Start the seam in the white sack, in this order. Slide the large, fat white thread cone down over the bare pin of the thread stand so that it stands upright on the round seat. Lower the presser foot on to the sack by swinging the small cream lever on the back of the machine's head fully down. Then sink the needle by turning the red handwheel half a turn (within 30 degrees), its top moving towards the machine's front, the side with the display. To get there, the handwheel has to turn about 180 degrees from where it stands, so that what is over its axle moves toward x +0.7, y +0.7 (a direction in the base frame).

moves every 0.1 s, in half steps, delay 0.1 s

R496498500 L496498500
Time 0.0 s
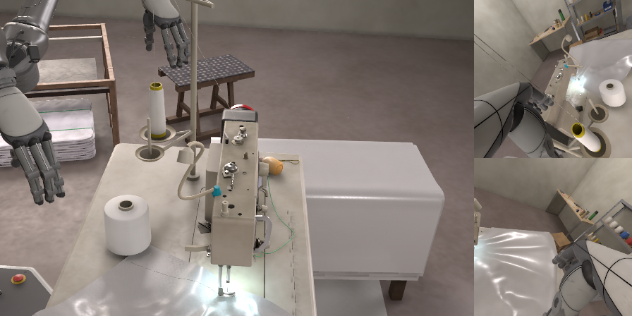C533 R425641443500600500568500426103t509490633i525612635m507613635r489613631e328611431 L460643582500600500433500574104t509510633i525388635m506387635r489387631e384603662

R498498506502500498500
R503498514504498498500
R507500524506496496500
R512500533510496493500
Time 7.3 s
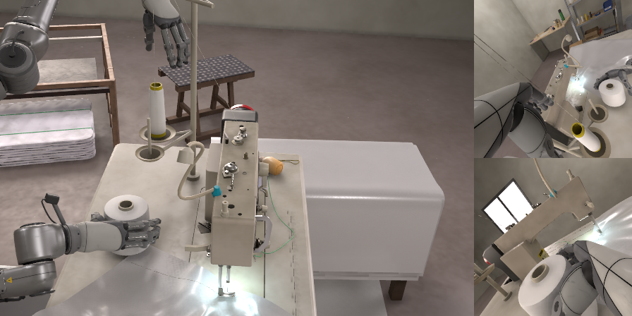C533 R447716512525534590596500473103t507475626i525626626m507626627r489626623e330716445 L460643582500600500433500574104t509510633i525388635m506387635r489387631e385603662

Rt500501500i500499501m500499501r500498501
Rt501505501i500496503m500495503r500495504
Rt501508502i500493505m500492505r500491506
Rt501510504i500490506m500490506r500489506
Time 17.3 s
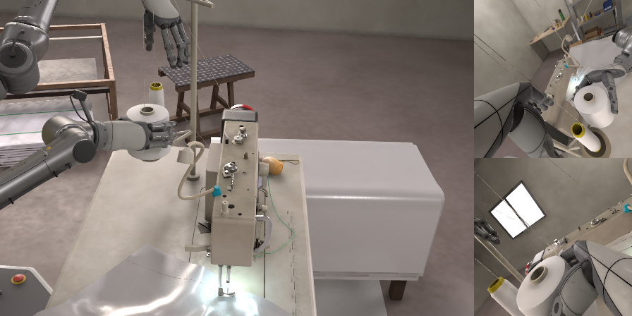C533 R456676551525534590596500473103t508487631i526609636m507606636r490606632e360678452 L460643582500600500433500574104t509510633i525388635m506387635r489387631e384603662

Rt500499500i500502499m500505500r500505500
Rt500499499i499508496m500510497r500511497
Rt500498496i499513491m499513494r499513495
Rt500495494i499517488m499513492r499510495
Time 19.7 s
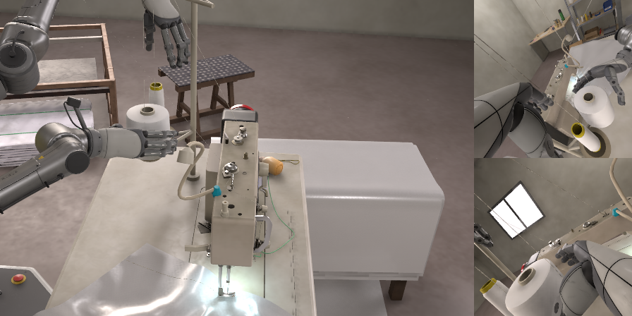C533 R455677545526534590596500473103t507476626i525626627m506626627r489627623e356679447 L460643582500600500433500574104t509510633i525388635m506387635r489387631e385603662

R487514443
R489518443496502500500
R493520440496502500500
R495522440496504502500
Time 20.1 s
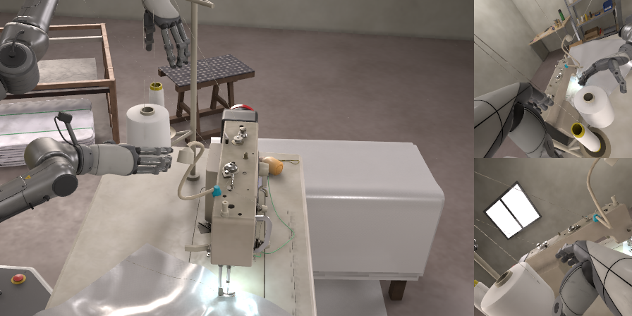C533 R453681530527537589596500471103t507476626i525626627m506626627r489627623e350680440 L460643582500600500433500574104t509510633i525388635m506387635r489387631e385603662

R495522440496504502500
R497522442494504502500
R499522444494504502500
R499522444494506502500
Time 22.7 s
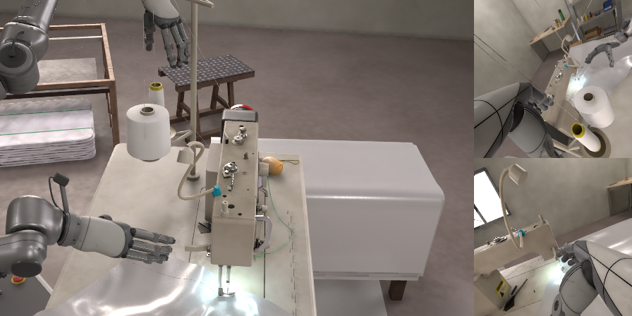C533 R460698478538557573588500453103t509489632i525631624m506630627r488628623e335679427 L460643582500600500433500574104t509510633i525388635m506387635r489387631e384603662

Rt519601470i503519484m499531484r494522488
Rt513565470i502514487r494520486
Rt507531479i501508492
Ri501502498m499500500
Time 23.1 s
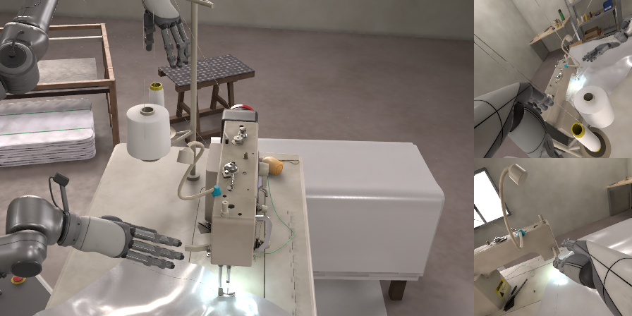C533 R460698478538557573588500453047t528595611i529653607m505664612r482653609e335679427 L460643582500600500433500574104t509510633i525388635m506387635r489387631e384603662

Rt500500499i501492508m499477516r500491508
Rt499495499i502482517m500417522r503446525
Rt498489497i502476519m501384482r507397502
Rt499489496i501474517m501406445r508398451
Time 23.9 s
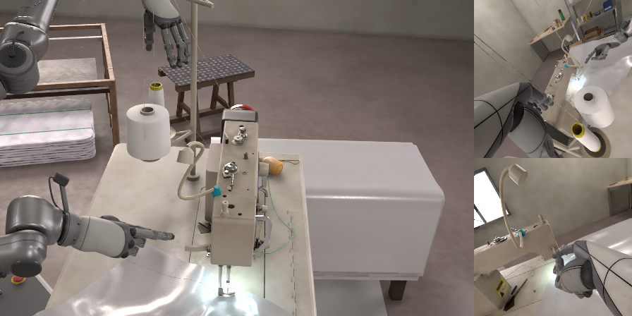C533 R460698478538557573588500453000t527587602i531621630m506542576r490539569e335679427 L460643582500600500433500574104t509510633i525388635m506387635r489387631e384603662

R500498500r500502495
R506498502t500499500
R516498503
R524500503
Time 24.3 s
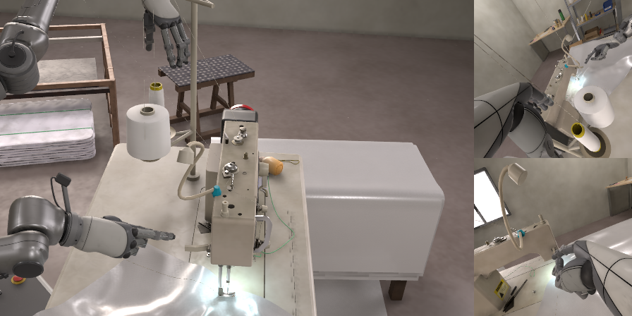C533 R460698478538557572589500453000t527586603i531619631m506543576r490541564e336679428 L460643582500600500433500574104t509510633i525388635m506387635r489387631e384603662

R526502503t500499500
R526504503
R522506501m500500497
R514508499
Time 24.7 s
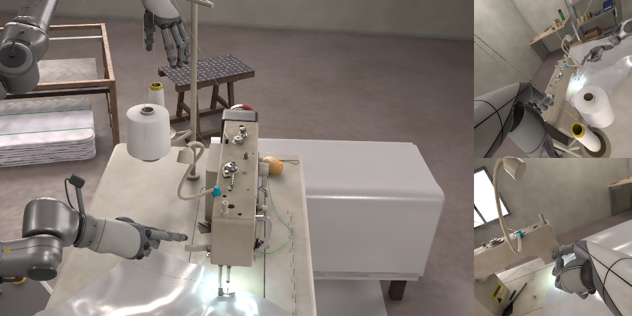C533 R467699479538557573589501454000t527586602i531619631m506543576r490541563e341680432 L460643582500600500433500574104t509510633i525388635m506387635r489387631e384603662

R506510500
R498508502
R496510500m500500497
R494510500
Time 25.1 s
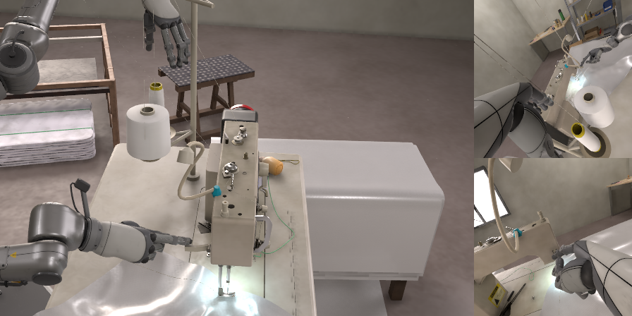C533 R469702479538557573589500454000t527586602i531619631m505543575r490541563e343682434 L460643582500600500433500574104t509510633i525388635m506387635r489387631e384603662

R496510500
R496510500m501500497
R498512502
R498514500
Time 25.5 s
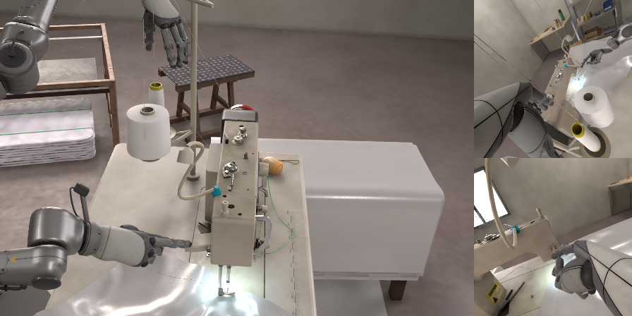C533 R469704479538557572589500453000t527585602i533619631m506543573r490541563e342684435 L460643582500600500433500574104t509510633i525388635m506387635r489387631e384603662

R500514498i498499501
R500514498i497499501m500500497
R500512498
R502512498i496500500
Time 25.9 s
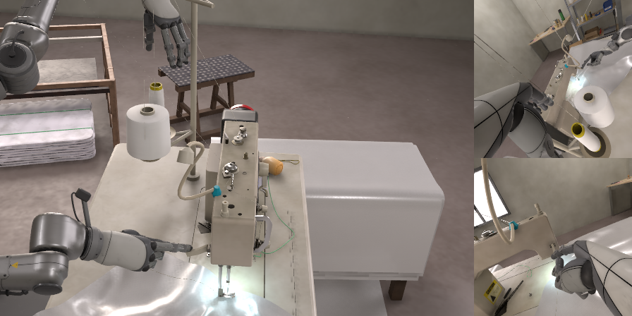C533 R469707479538557572589500454000t527585602i533619631m506543572r490541563e343686436 L460643582500600500433500574104t509510633i525388635m506387635r489387631e385603662

R504510498
R504508498i496501499m500500498
R502508498i496501499
R500506500
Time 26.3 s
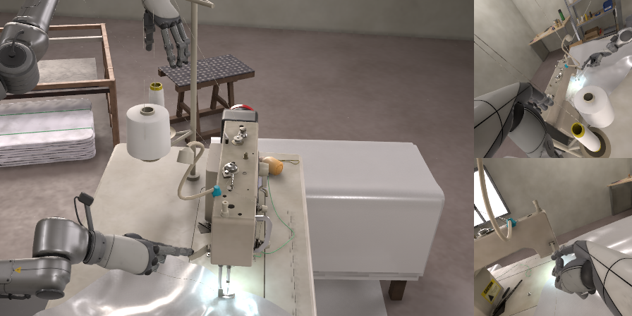C533 R470709479538557573589500454000t527585602i532617631m505543571r490541563e343687437 L460643582500600500433500574104t509510633i525388635m506387635r489387631e385603662

R500504498i496502499
hold
Ri497502500
hold
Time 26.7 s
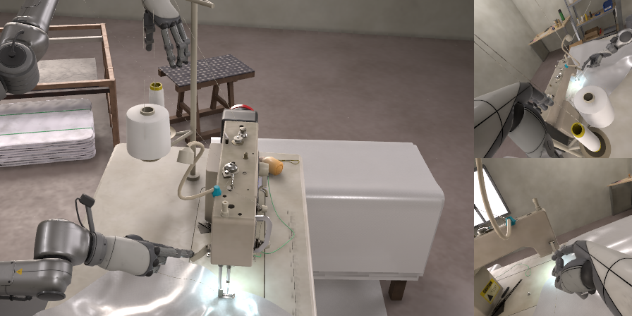C533 R471710479538557573589500454000t527585602i530617631m505543571r490541563e344688438 L460643582500600500433500574104t509510633i525388635m506387635r489387631e385603662

hold
Ri498503499
R500500498i498504498
R502504496
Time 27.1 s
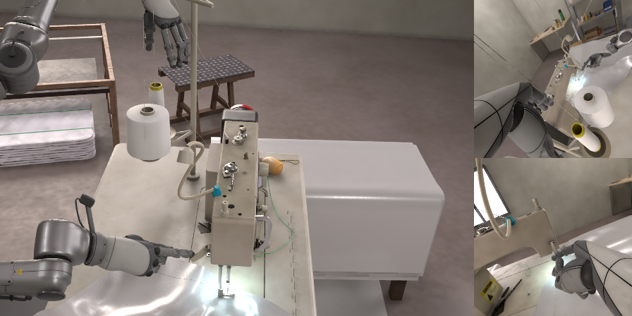C533 R471710479538557573589500454000t527585602i530617632m505543571r490541563e344688438 L460643582500600500433500574104t509510633i525388635m506387635r489387631e385603662

R504506496
R504506498i498505498
R504506498
R504504496
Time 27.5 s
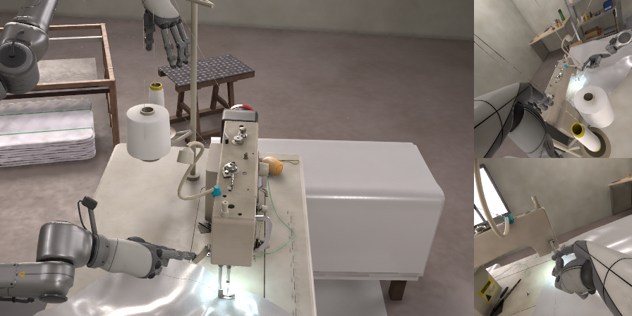C533 R472711479538557573589500454000t527585602i531617631m505543571r490541563e345689439 L460643582500600500433500574104t509510633i525388635m506387635r489387631e385603662

R502502496
hold
hold
hold
R502502496i499505499
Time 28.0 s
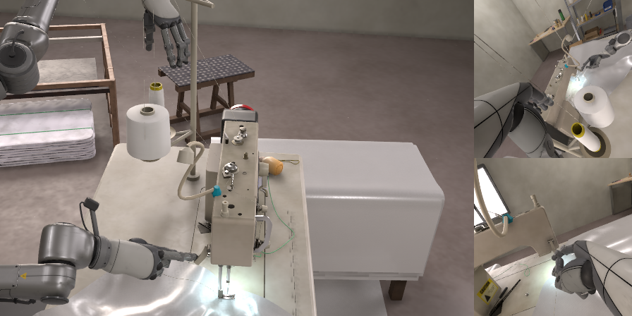C533 R472712479538557573589500454000t527585602i531617631m505543571r490541563e345689440 L460643582500600500433500574104t509510633i525388635m506387635r489387631e385603662

R506502498
R508502498i499506498
R508502498
Ri499507497
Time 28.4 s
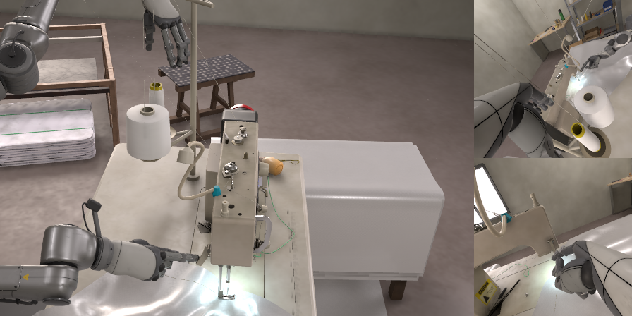C533 R474713478538557573589500454000t527585602i531617632m505543571r490541563e346690441 L460643582500600500433500574104t509510633i525388635m506387635r489387631e385603662

hold
hold
Ri500507497
hold
R500498496
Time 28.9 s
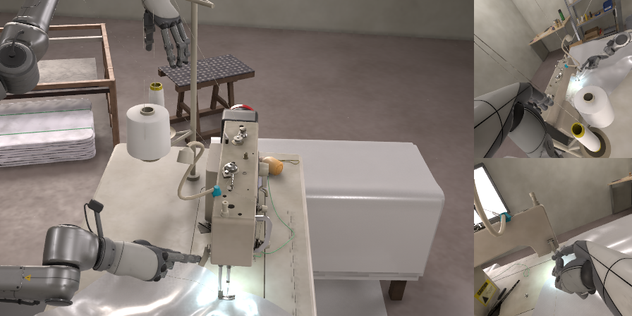C533 R474713479538557573589500454000t527585602i530618631m505543571r490541563e347690442 L460643582500600500433500574104t509510633i525388635m506387635r489387631e385603662

R502498496
R506500496
R508500496
R508500496
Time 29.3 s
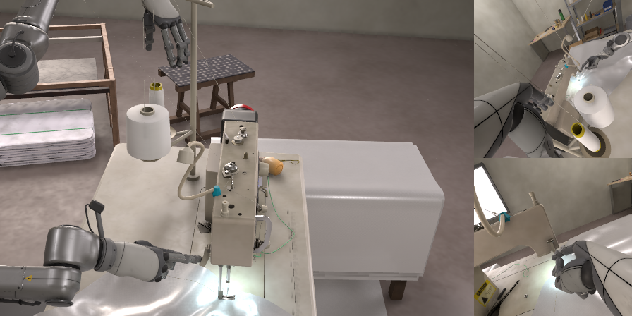C533 R475713478538557573589500454000t527585602i531617632m505543571r490541563e348690443 L460643582500600500433500574104t509510633i525388635m506387635r489387631e385603662

Ri500510496
Ri500512495
R502502500i500513495
Ri500514494
Ri500515494
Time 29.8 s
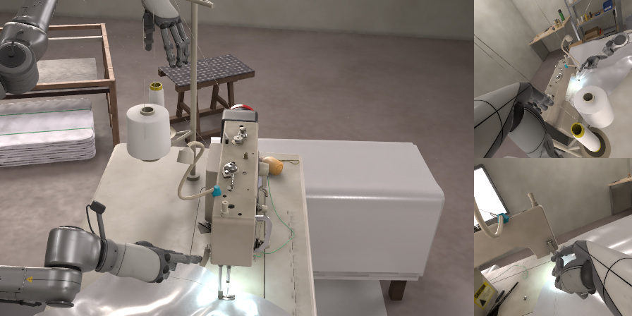C533 R476713478538557572589499453000t527585602i531614633m505543571r490541563e348690443 L460643582500600500433500574104t509510633i525388635m506387635r489387631e385603662

R496500500i500516493
R490500501
R482496499i500516493
R472492500
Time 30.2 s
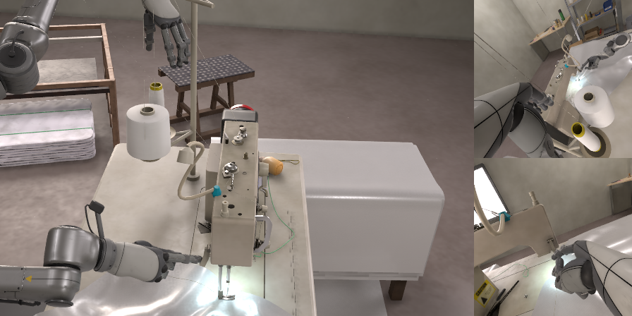C533 R475714479538557572589500454000t527585602i532619630m505543571r490541563e347690443 L461643582500600500433500574104t509510633i525388635m506387635r489387631e385603662

R462490502
R458488508i500497502
R459486512i500490505
R459486516i500489505
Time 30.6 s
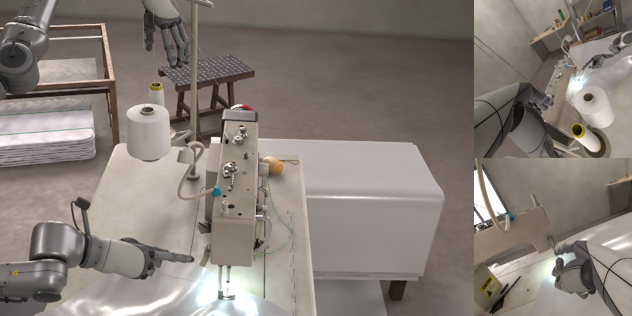C533 R467712479539557572588500453000t527585602i531629627m505543571r490541563e342689436 L460643582500600500433500574104t509510633i525388635m506387635r489387631e385603662

R459486518500498500500i500492503
R461484518
R463484518
R463484520
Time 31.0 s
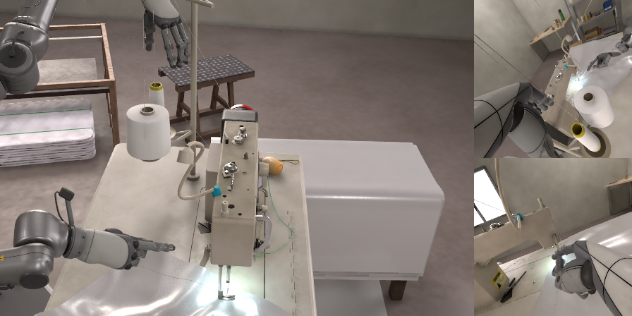C533 R459709483539557572588500453000t527585602i531619631m505543571r490541563e336685430 L460643582500600500433500574104t509510633i525388635m506387635r489387631e384603662

R467484520
R473486518
R481490513
R486492509
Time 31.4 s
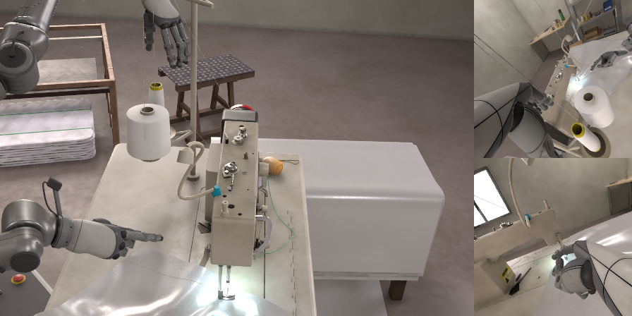C533 R453707487538557572588500453000t527585602i531619631m505543571r490541563e332682426 L460643582500600500433500574104t509510633i525388635m506387635r489387631e384603662

hold
hold
hold
L494498506500506500500
L491498511500512500500
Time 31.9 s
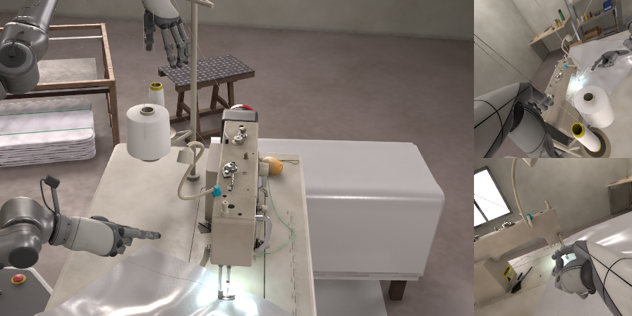C533 R452706488538557573589500454000t527585602i531619631m505543571r490541563e332681426 L460643582500600500433500574104t509510633i525388635m506387635r489387631e385603662

L489498517498516500500
L487498521498522500500
L485500527498528502500
L486502531498534504500
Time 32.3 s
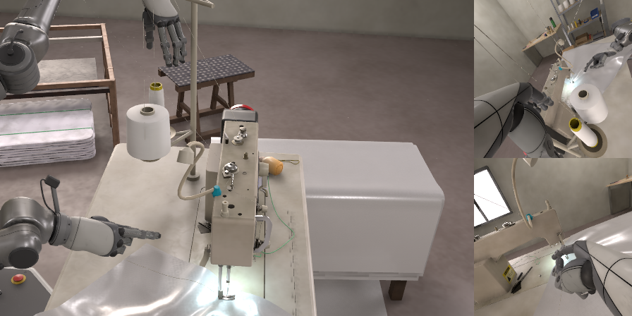C533 R452706488538557573589500454000t527585602i531619631m505543571r490541563e332681426 L459643585500600499440501580104t509510633i525388635m506387635r489387631e384608665

L486502535496536504500
L486504537496536504500
L488504541496536506500e521534511
L493504546496534508500e526530507
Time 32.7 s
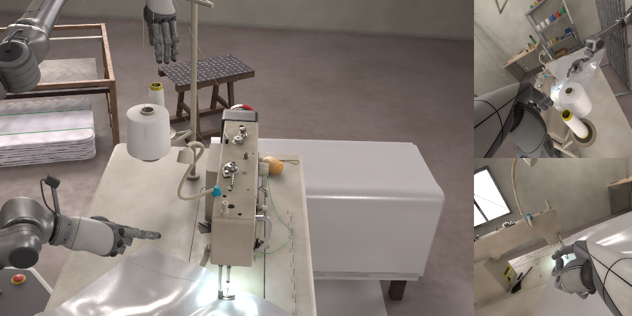C533 R452706488538557573589500454000t527585602i531619631m505543571r490541563e332681426 L456644593497600496466502594104t509510633i525388635m506387635r489387631e386616669

L499504558501532512500
L504502566505530516500
L518502567513522517500
L533502562521512519500
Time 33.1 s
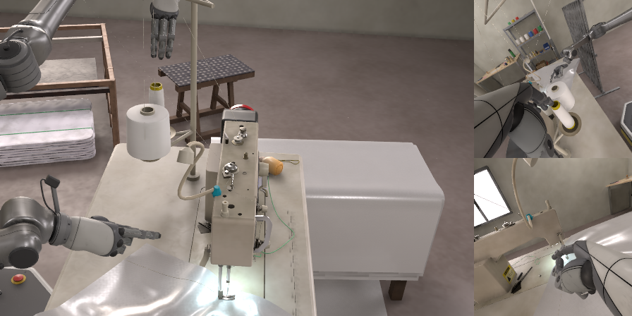C533 R452706488538557573589500454000t527585602i531619631m505543571r490541563e332681426 L455645603489599496487502599104t509510633i525388635m506387635r489387631e391620670

L549504551525502521500e572484468
L562508539527496519500e582490463
L572514526525492515500e584492457
L575518516519490511500e584502455
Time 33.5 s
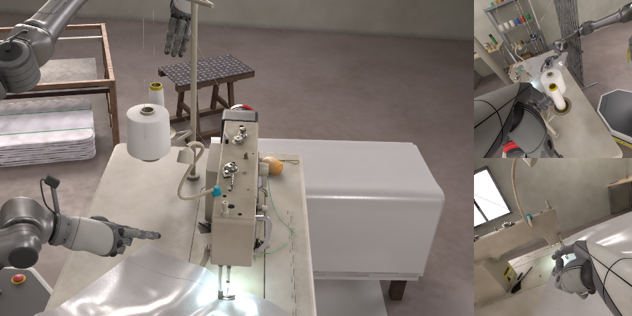C533 R452706488538557573589500454000t527585602i531619631m505543571r490541563e332681426 L466646618474596512495486599104t509510633i525388635m506387635r489387631e404617664

L575520508513488509500e582514457
L576522500506488508500
L576526494498488508500
L573530488490488507500
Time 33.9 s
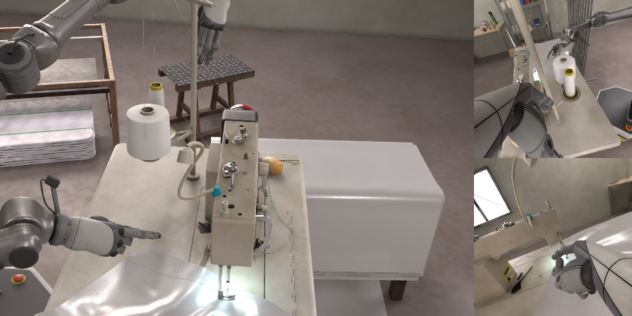C533 R452706488538557572589500454000t527585602i531619631m505543571r490541563e332681426 L482651620464592518488477597104t509510633i525388635m506387635r489387631e421619655

L571532488482488505500
L566532490474488505500
L556530493470490504500
L546526495468490500500
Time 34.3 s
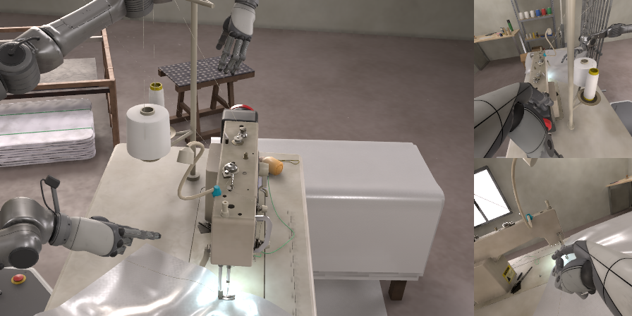C533 R452706487538557572589500454000t527585602i531619631m505543571r490541563e331681426 L498657617458591501481490598104t509510633i525388635m506387635r489387631e435626646

L536522498468490498500
L530520498466492496500
L526520501466492494500
L520520503466494494500
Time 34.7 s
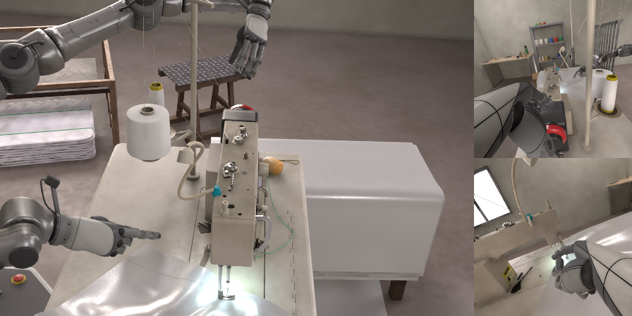C533 R452706488538557572589500454000t527585602i531619631m505543571r490541563e331681425 L508662615459588475475515596104t509510633i525388635m506387635r489387631e441633641

L514520501466494494500
L510520501466494494500
L506522502466496494500
L504526500466496496500
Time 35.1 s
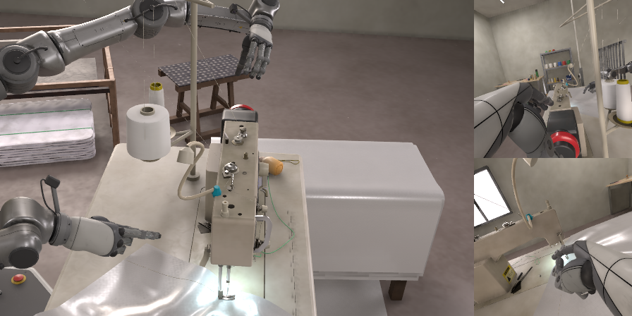C533 R452706488538557573589500454000t527585602i531619631m505543571r490541563e331681426 L512666615464581454472538588104t509510633i525388635m506387635r489387631e443640641

L502530500466494498500
L498532502466494498500
L496532502466494498500
L494534500466494500500
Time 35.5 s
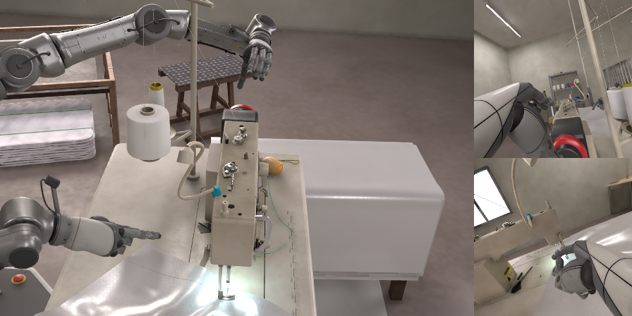C533 R452706488538557573589500454000t527585602i531619631m505543571r490541563e331681426 L514672614470564430470564571104t509510633i525388635m506387635r489387631e444646642

L492536500464492502500
L492538500464492502500
L490540501466492502500
Re504504504 L488540501468490504500e506538494
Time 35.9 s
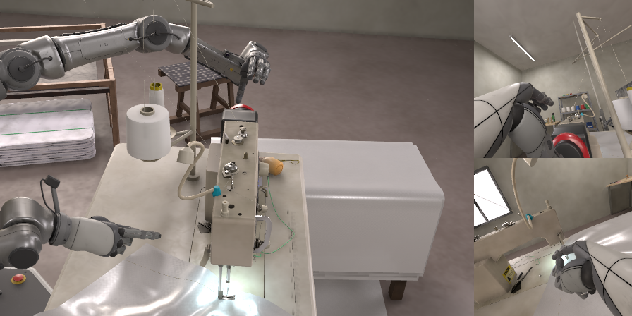C533 R452706488538557573589500454000t527585602i531619631m505543571r490541563e331681426 L514679614475542413466580549104t509510633i525388635m506387635r489387631e444654643

L488538499466490504500
L488536497466490504500
L488540495468488504500e498546502
L488536495468488504500e496548504
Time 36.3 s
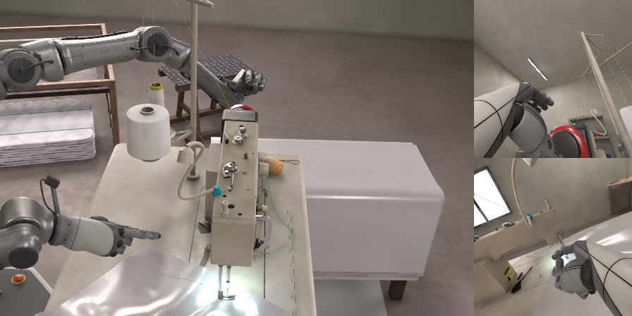C533 R452706488538557573589500454000t527585602i531619631m505543571r490541563e331682426 L513687614481521404462588527104t509510633i525388635m506387635r489387631e445661643

L490528497474490503500e492542504
L492518496482492501500
L492508496490496501500
hold
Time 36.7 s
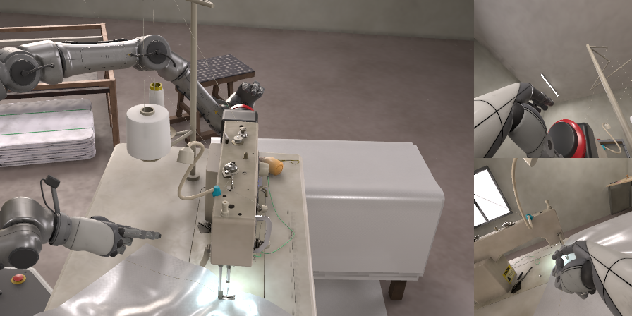C533 R452706488538557573589500454000t527585602i531619631m505543571r490541563e331682426 L512694613489498401458591503104t509510633i525388635m506387635r489387631e443668644

hold
L498496500
hold
hold
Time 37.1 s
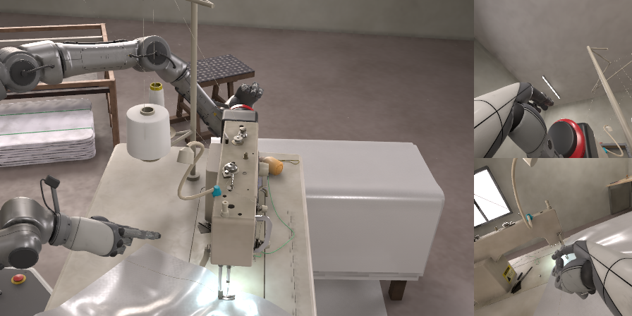C533 R452706488538557573589500454000t527585602i531619631m505543571r490541563e331682426 L512694613490497401458591501104t509510633i525388635m506387635r489387631e443668644

L496496492
L495496484500500502500
L497496476500500506500e496496506
L496496472500500508500
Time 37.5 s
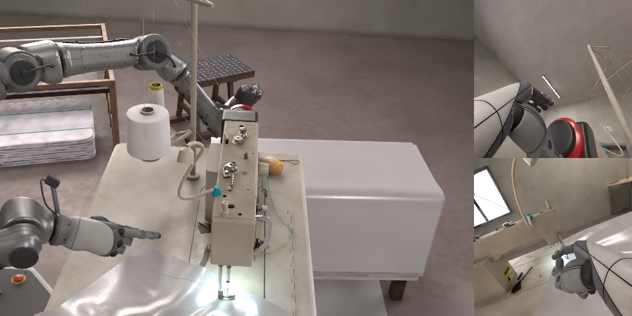C533 R452706488538557573589500454000t527585602i531619631m505543571r490541563e331682426 L511694611490497401457590501104t509510633i525388635m506387635r489387631e443667644

L496496470500500508500
L496496470500500506500
L497496474500500506500
L497496478500500506500
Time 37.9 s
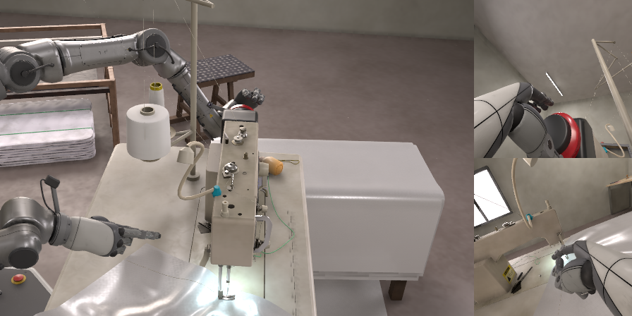C533 R452706488538557573589500454000t527585602i531619631m505543571r490541563e331682426 L511694605490496401452588501104t509510633i525388635m506387635r489387631e442664645

L495496484
L495498488502500502500
hold
hold
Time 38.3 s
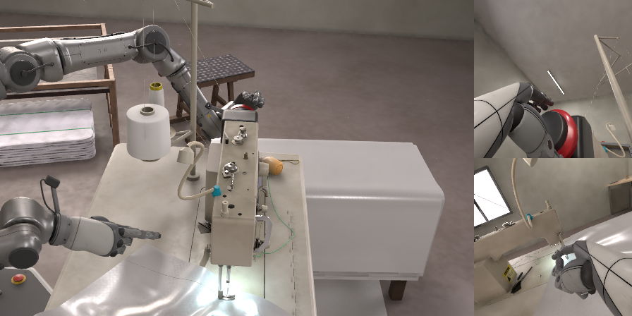C533 R452706488538557573589500454000t527585602i531619631m505543571r490541563e331682426 L511694601490496401449586502104t509510633i525388635m506387635r489387631e442662646

L496496500
hold
Lt500498500i500502500m500502500r500502500
Lt501495501i500505501m500505500r500505500
Lt501492500i500508500m500509500r500508500
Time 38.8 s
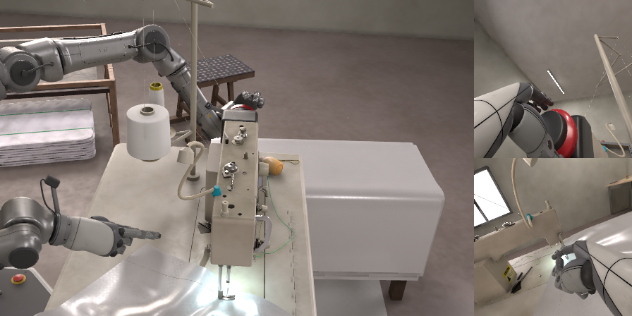C533 R452706488538557573589500454000t527585602i531619631m505543571r490541563e331682426 L511694601490497401449586502104t509510633i525388635m506388635r489387631e442661646

Lt502491500i500509500m500510500r500510500
Lt502490500i500510500m500511500r500511500
Lt500496501i500501500m500501500r500505500
Lt500482501i500506501m500502500r500502500
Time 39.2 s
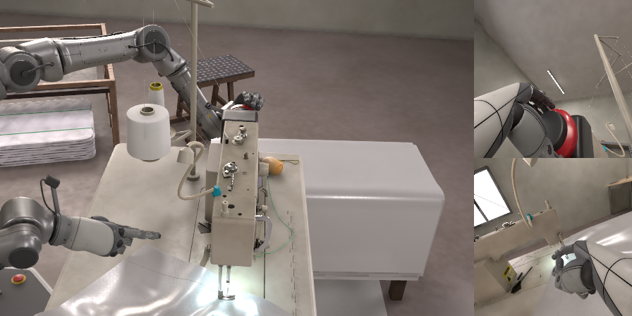C533 R452706488538557573589500454000t527585602i531619631m505543571r490541563e331682426 L511694601490497401449586502088t510502633i525398635m506397635r489397631e442661646

Lt501464499i499515501m500507500
Lt503452494i499524500m500512499
Lt503453494
Lt503452492i498524499m500515499r500503500
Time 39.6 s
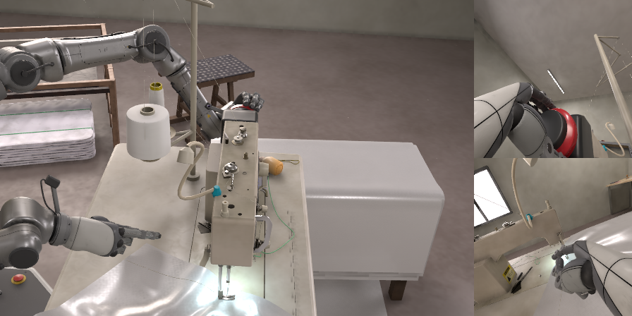C533 R452706488538557573589500454000t527585602i531619631m505543571r490541563e331682426 L511694601490497401449586502080t511497634i525403636m507399635r489401631e442661646

Lt503452492
Lt503452492r500503500
Lt503452492i498524498m500516499r500507500
L498492500498500504500t503452492
L498492500498500508500t503452492
L498492500501500512500t503451492m499515499
L496492500501500516500t503451492
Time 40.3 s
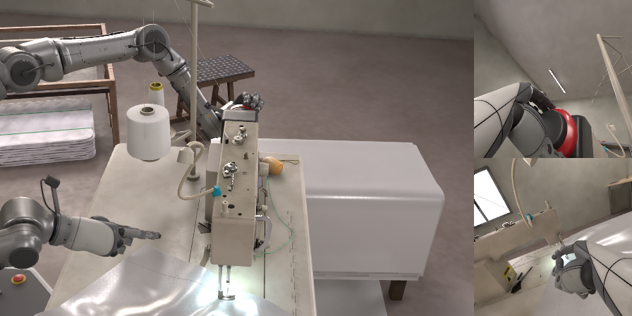C533 R452706488538557573589500454000t527585602i531619631m505543571r490541563e331682426 L511694601490496401446584502080t511498634i525404636m507400635r488404631e442660646

L496494500501500522500t503451492i498522499m500514499
L498494500499500526500t503450492
L496494500499500526500t503450492
L496494500501500526500t503450492
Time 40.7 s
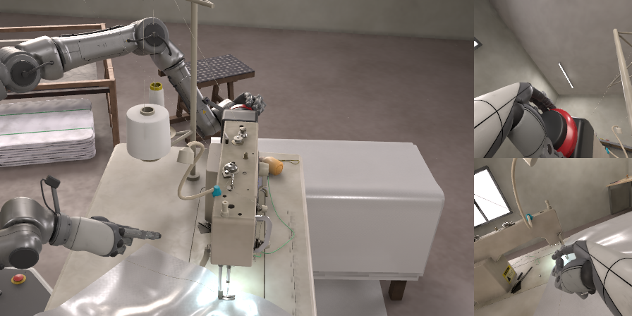C533 R452706488538557573589500454000t527585602i531619631m505543571r490541563e331682426 L511694601491495401433574503080t511498634i525404636m506400635r488404631e441655647

L498494500502500528500t503451492r501506500
L498494500502500528500t503451492
L498494500501498526500t503451492
L498494500501498526500t503451492
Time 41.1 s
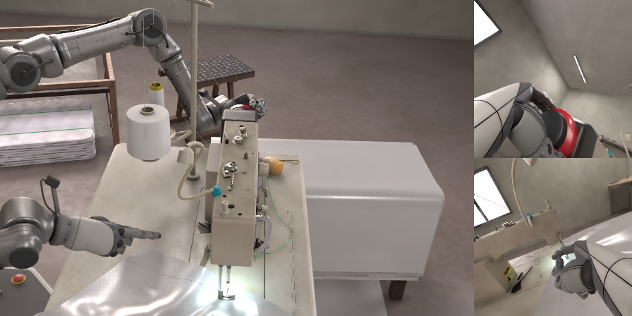C533 R452706488538557573589500454000t527585602i531619631m505543571r490541563e331682426 L512693601491494401419558503080t511498634i525403636m507400636r488404631e440649648

L498494500501500526500t503451492
L498494500501500526500t503451492i498523499
L498494498502500528500t503451492
L498492500502500528500t503451492
